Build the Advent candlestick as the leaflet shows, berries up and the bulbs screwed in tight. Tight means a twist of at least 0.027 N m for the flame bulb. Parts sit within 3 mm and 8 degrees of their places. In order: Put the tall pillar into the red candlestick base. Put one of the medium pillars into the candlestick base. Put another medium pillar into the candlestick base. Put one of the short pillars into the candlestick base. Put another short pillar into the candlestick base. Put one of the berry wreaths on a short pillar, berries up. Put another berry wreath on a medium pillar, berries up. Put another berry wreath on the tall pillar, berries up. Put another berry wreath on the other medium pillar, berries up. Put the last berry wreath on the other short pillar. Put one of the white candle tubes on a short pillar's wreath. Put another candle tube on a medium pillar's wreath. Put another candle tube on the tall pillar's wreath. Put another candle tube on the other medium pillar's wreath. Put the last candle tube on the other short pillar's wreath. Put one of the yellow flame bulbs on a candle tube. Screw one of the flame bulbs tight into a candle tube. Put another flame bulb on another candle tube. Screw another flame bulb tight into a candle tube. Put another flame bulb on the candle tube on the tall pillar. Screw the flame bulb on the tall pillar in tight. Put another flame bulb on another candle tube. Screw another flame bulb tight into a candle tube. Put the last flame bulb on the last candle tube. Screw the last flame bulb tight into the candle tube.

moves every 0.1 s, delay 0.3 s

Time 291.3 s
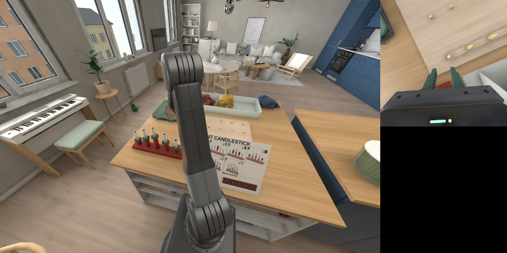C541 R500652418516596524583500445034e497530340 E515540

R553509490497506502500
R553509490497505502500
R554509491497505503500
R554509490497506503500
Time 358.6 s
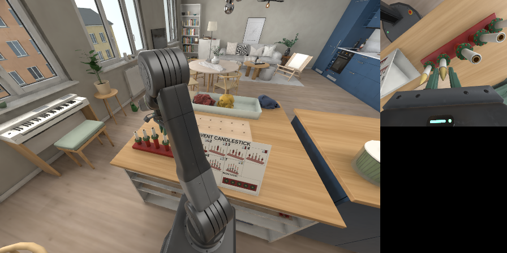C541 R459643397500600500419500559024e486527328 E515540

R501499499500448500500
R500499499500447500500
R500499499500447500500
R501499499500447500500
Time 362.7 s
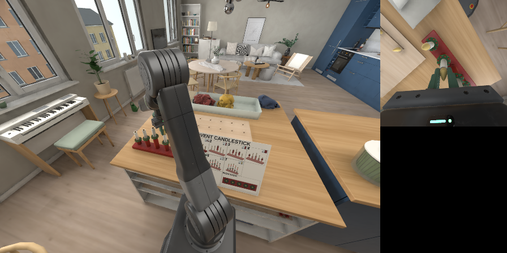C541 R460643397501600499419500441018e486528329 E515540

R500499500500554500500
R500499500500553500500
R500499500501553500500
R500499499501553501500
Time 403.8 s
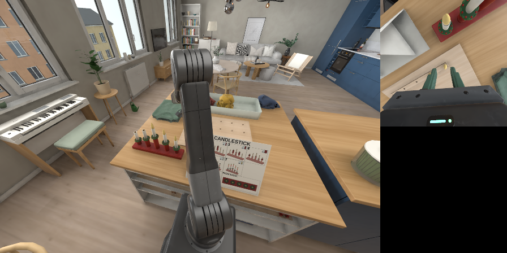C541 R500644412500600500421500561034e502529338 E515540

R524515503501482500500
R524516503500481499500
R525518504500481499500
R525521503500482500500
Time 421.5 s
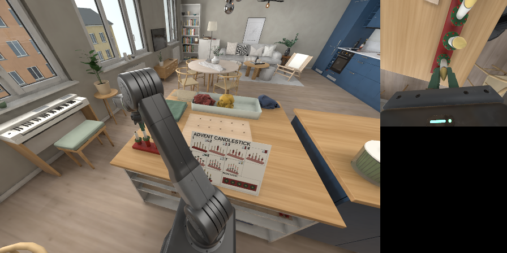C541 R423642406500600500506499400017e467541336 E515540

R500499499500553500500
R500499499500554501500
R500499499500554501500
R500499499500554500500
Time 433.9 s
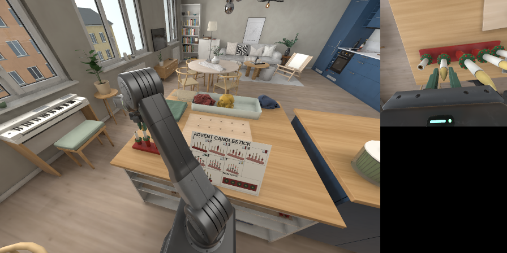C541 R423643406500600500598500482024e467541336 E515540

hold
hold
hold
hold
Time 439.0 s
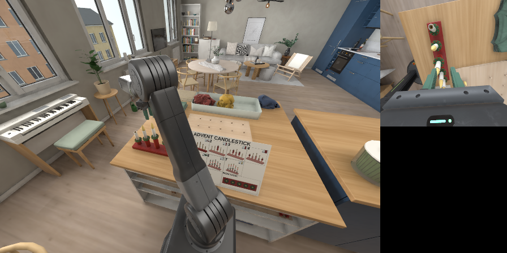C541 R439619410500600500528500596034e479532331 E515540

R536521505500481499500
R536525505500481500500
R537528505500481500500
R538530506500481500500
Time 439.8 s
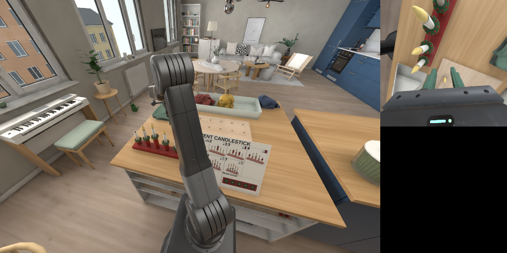C541 R470637416500600500472500596034e490531337 E515540

R536530506500481500500
R536530506500481500500
R535529506501482500500
R532527505501483500500
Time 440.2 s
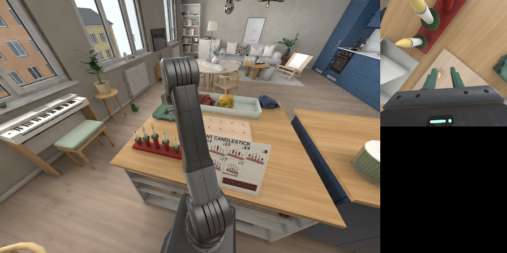C541 R485650419500600500446500584034e494535345 E515540

R527524504500485500500
R523520503500487500500
R519516502500490500500
R515513502501493500500
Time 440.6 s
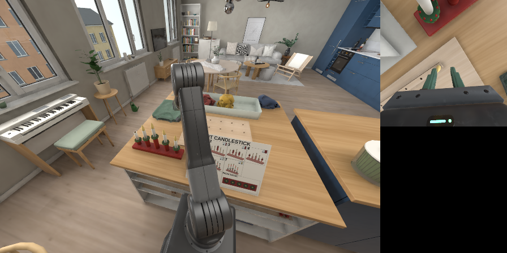C541 R499663422500600500426500567034e499540353 E515540

R510511501501496500500
R504508499500498499500
R501504498
hold
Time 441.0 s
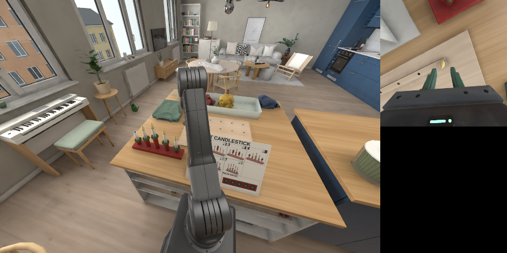C541 R507670423500600500417500556034e502545358 E515540

R500500499
hold
hold
hold
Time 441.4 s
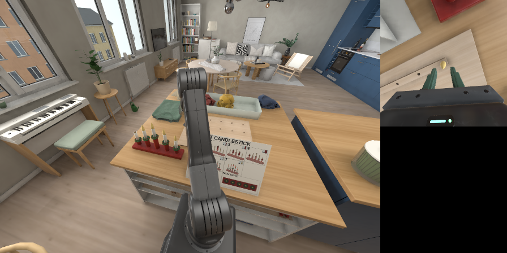C541 R507672423500600500417500555034e503546360 E515540

R501506498
R501513498
R502521499
R501525499
R501521499
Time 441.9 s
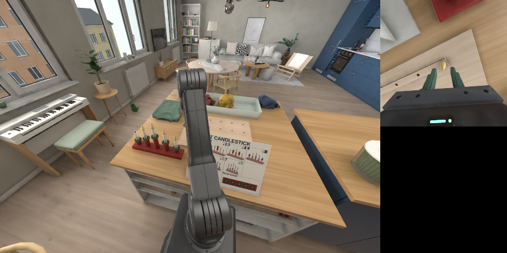C541 R507674423500600500417501555034e502547360 E515540

R501513499
R501505499
hold
hold
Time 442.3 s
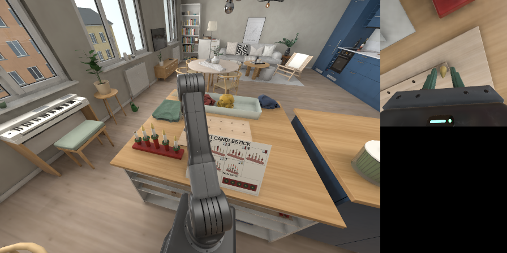C541 R508683423500600500417501555034e502552365 E515540

R500499499500499501475
R500500499
R501500499500500500500
hold
R500499499
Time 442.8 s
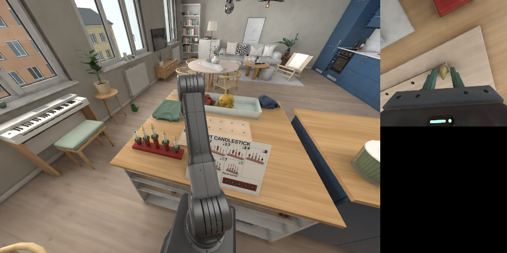C541 R508684423500600500416500555034e502553366 E515540

hold
hold
hold
R500496499
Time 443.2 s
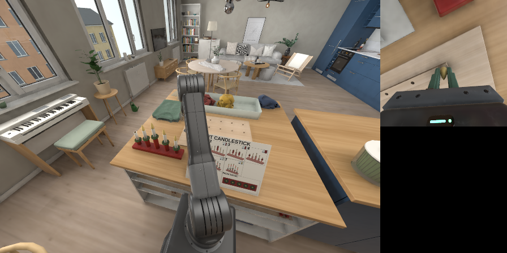C541 R508684423500600499416500555017e502553366 E515540

R500491499
R500483499
R501478499
R501480499
R500486499
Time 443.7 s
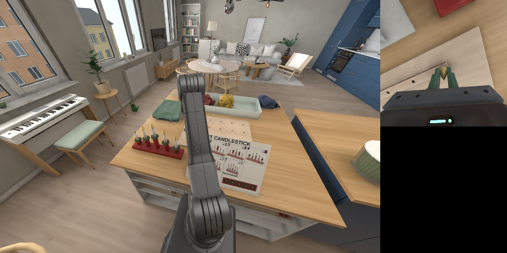C541 R507682423500600500416500555017e502552365 E515540

R500492499
hold
hold
hold
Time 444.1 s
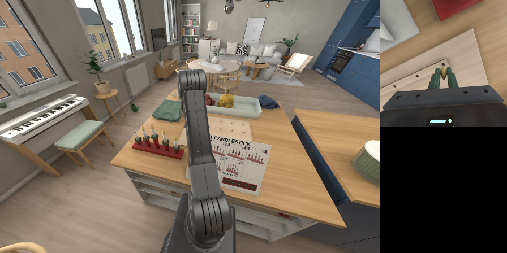C541 R507675423500600500416500555017e502548361 E515540

R497497499501498500500
R492494498501496500500
R484489496500492500500
R477485495500489500500
R470480495500485500500
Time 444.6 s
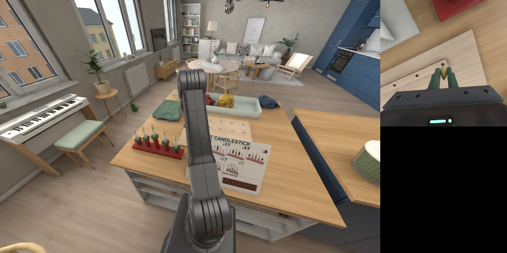C541 R506674423500600500415500553017e502547361 E515540

R465476495500483500500
R463473495500481500500
R463474494500481501500
R463475495500481501500
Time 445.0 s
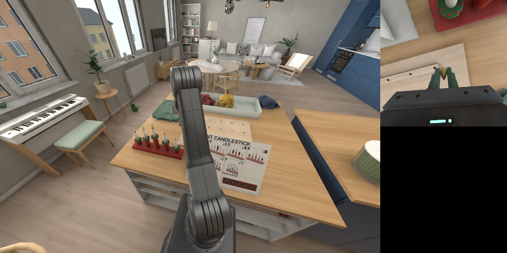C541 R495667421500600500407500537017e498544356 E515540

R463476495499481500500
R462476496500481500500
R462477495500481500500
R462476495500481501500
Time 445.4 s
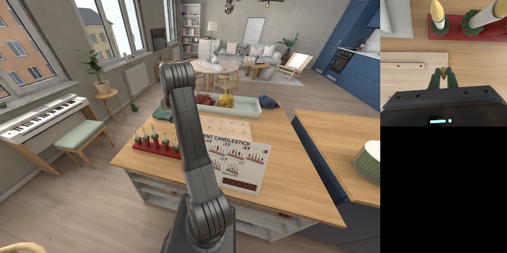C541 R479656420500600500400500509017e491539349 E515540

R462475494500481501500
R461473494500481500500
R461473494500480500500
R461475495500480500500
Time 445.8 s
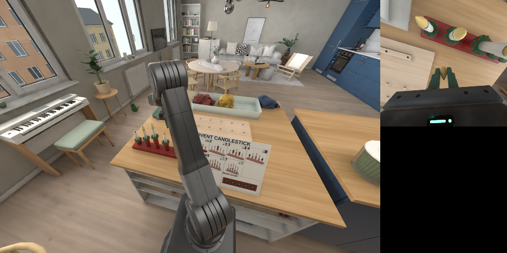C541 R463646418500600500402500480017e485537344 E515540

R462476495500481500500
R462476495500481500500
R463476495500481501500
R463478495500481501500
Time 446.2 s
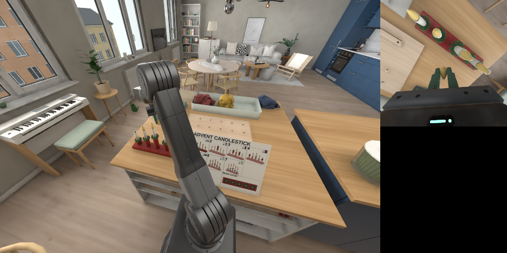C541 R445635416500600500412500453017e479536339 E515540

R463482495500481500500
R462491495500481500500
R463502494500481500500
R467514494500483501500
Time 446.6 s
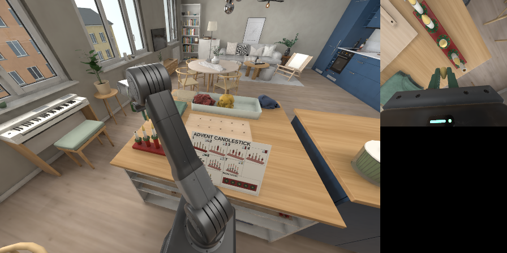C541 R429626414500600500429500430017e473538337 E515540

R472523495500485501500
R477526496500487501500
R481524498500489500500
R486519498500492500500
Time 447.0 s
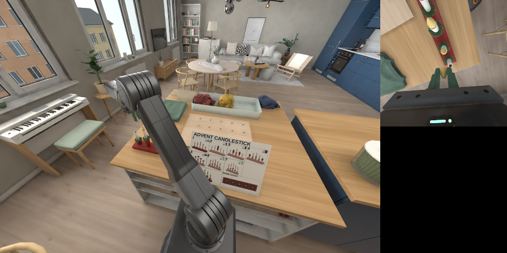C541 R414629411500600500450500413017e465543337 E515540

R490515498500495500500
R496511498
R499510499501499501500
R501505499
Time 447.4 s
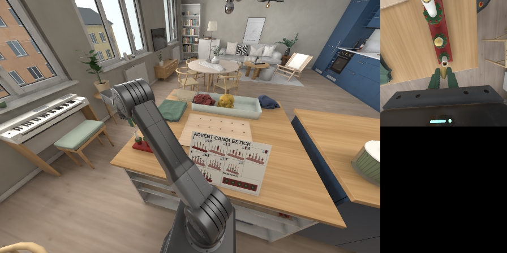C541 R406639411500600499464500407017e458550339 E515540

hold
hold
hold
hold
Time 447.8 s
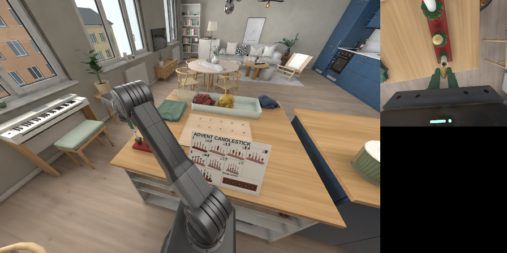C541 R405642411500600500465500406017e457552340 E515540

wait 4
R501509499
R501517498
R501517498
R501510499500500500500
R501507499
R501505499
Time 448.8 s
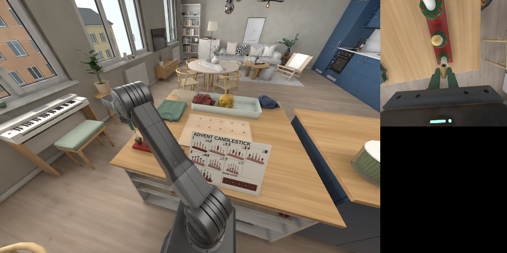C541 R405647410500600500465500406017e456553341 E515540

R501502499
hold
hold
R501502499500523500500
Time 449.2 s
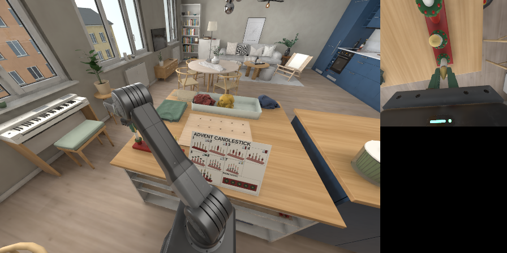C541 R405650410500600500465500406017e455554341 E515540

R501502499500546500500
R501502499500555500500
R501502499500556500500
R500502499500556500500
R500502499500556500500
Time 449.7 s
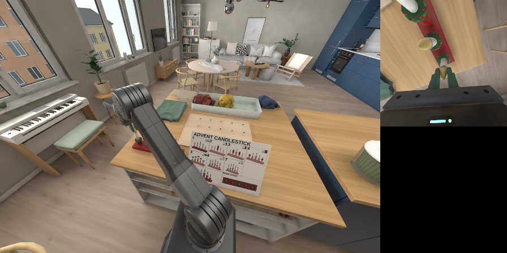C541 R405650411500600500437500422017e455554341 E515540

R500502499500556500500
R500502499500556500500
R500501499500556500500
R500501499500556500500
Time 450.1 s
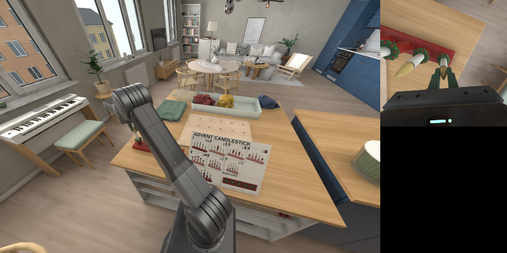C541 R405650411500600500400500494017e455554341 E515540

R500502499500556500500
R500502500500556500500
R500502500500556501500
R500502499500556501500
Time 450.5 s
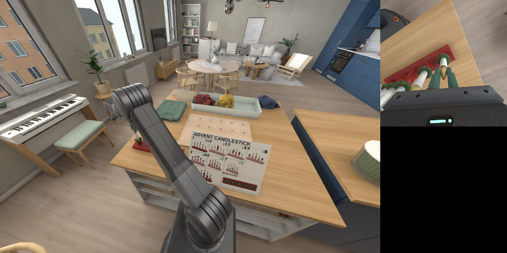C541 R405650410500600500428500569017e455554341 E515540

R500502499500556500500
R499502499500553500515
R499502499500534500508
R499502499500514500500
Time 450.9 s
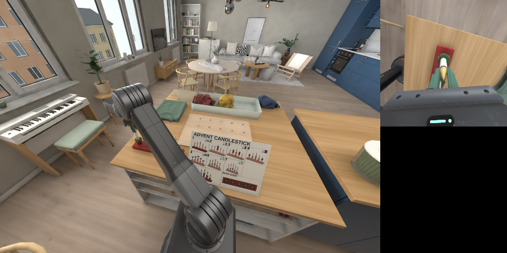C541 R405650411500600500501500600017e455554342 E515540

R500501499
hold
hold
hold
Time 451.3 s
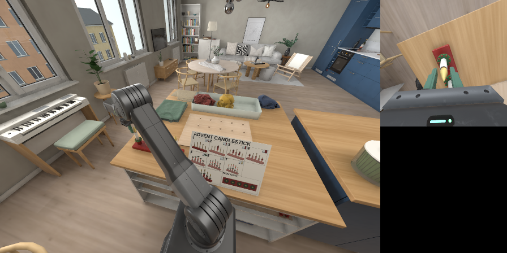C541 R405651410501600500550500586024e455555342 E515540

hold
hold
R501499500500477501500
R500499500500454501500
R501499499501445500500
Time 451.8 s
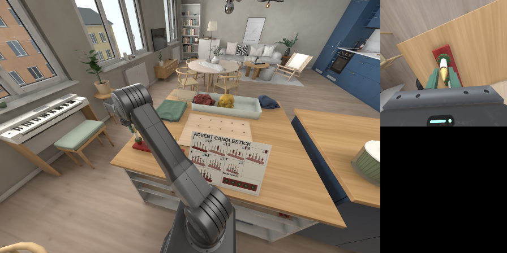C541 R405650410501600500551500586025e455555341 E515540

R501499498501444500500
R501499498500444500500
R501499499500445500500
R501500499500445500500
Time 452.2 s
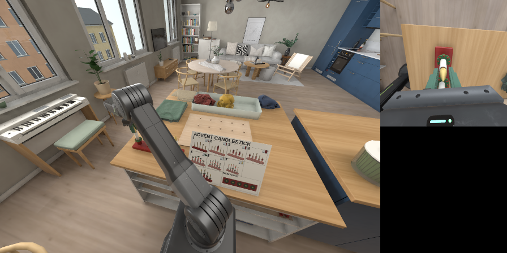C541 R405651410500600500500500600025e455555341 E515540

R501499499500444500500
R501499499500444500500
R501499499500444500500
R501499499500445500500
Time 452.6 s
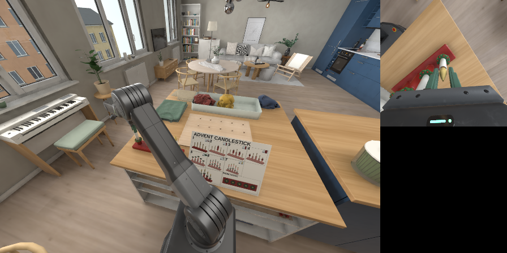C541 R405650410500600500426500567025e455554341 E515540

R501499499500445500500
R501499499500444500500
R501499499500444500500
R501499499500444500500
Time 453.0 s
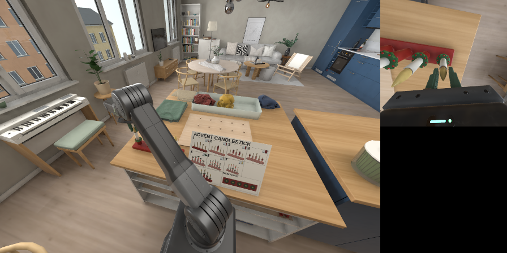C541 R405650410500600500400500491025e455555341 E515540

R500499499500445500500
R500499499501445500500
R501499499501444500500
R501498499500444500500
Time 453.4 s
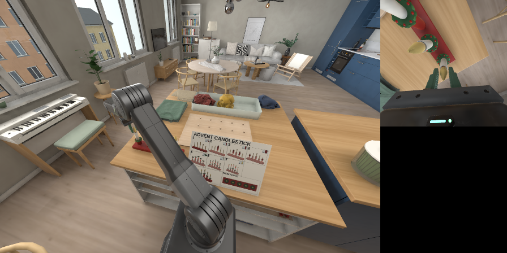C541 R405651410500600499440499420025e455555342 E515540

R501499499500444500500
R501499499500445500500
R501499499500445500500
R501499499500444500500
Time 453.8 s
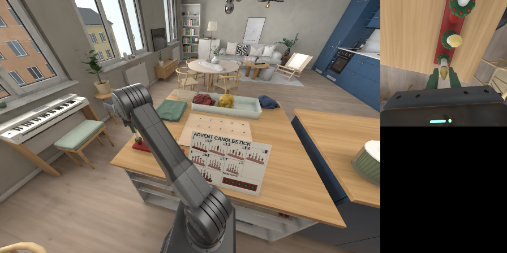C541 R405650411500600500518500402025e455555341 E515540

R501499499500444500500
R501499499500444500500
R500498499500445501500
R500499499500445501500
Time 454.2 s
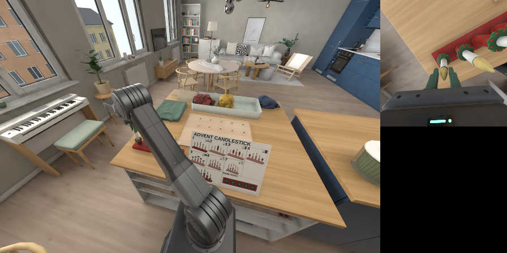C541 R405650411500600500585499447025e455555342 E515540

R501499500500448500490
R501499499500466500500
R501499499
R501499499500498500500
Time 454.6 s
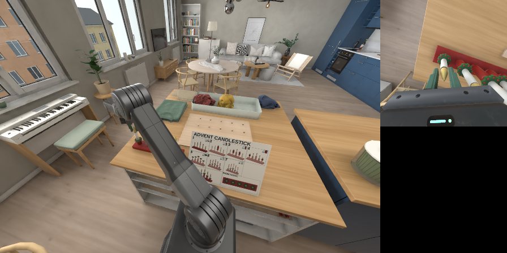C541 R405650411500600500596500526025e455555341 E515540

hold
hold
hold
hold
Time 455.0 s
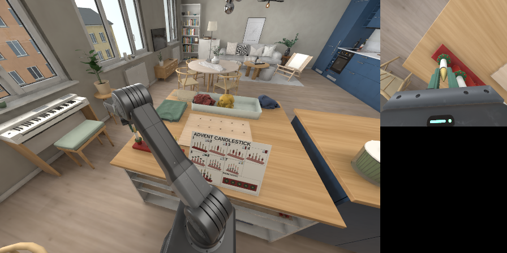C541 R405650411500600500584500554017e455555342 E515540

R501499499501523500500
R501499499501546500500
R500499498500555500500
R500499498500555500500
R500499498500555500500
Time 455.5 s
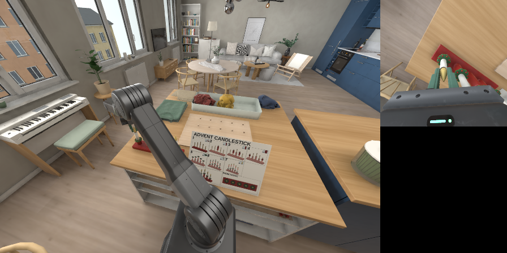C541 R405650411500600500594500534017e455555342 E515540

R499499498500556500500
R499499498500556500500
R499499498501556500500
R499499498501555501500
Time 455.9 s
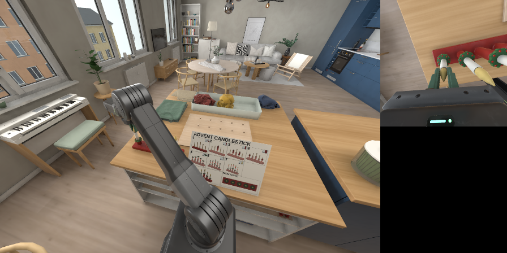C541 R405650411500600500589499454017e455555341 E515540

R499499499500555501500
R499499499500556501500
R499499499500556500500
R499499499500555500500
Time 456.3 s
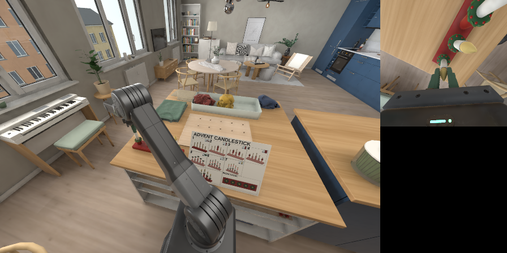C541 R405651411500600500526500403018e455555341 E515540

R499499500500555501500
R499499500501556501500
R499500500501556501500
R499500500501555501500
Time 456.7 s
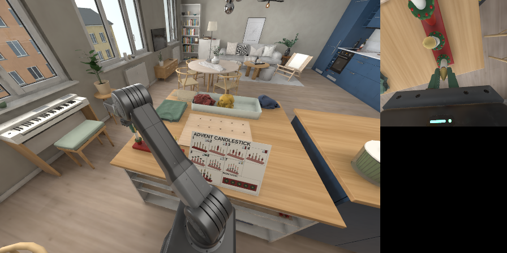C541 R405651410501600499446500416017e455555342 E515540

R499499500500555500500
R499499500500556500500
R499499500501556501500
R500499500501556501500
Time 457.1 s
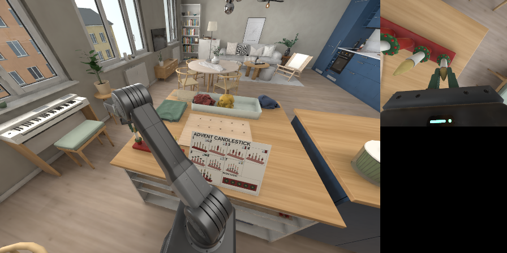C541 R405651410500600500402500483017e455555342 E515540

R500499500501555500500
R500499500501555500500
R500499500501556501500
R500499500501556501500
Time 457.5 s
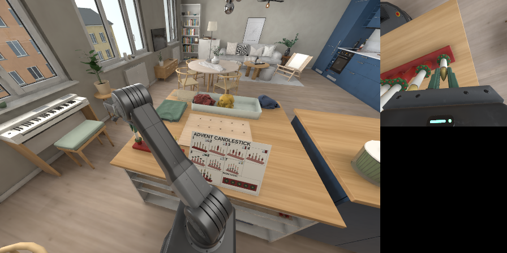C541 R405651410500600499421501561017e455555342 E515540

R500500500500556500500
R500500499500555500500
R500500499501552500507
R500500499501533500500
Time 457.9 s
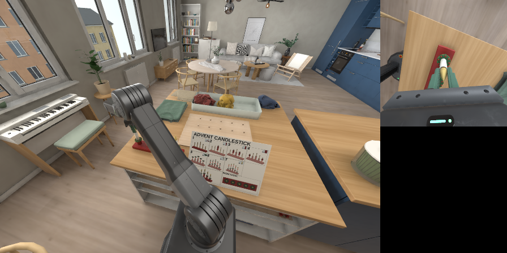C541 R405651410500600500492500600017e455555342 E515540

R501499499500513501500
R501499499
R501499499500500500500
R501499499
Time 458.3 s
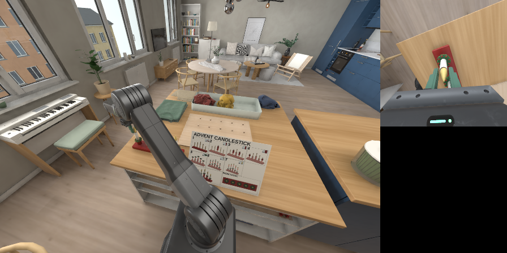C541 R405651410500600500550500587024e455555341 E515540

hold
hold
hold
R501499499500477500500
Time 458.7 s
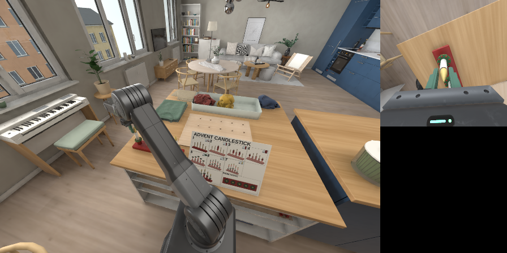C541 R405651410500600500551500586024e455555342 E515540

R501499499500454500500
R501499499500445500500
R501499499500445500500
R501499499500444500500
R501500499500444500500
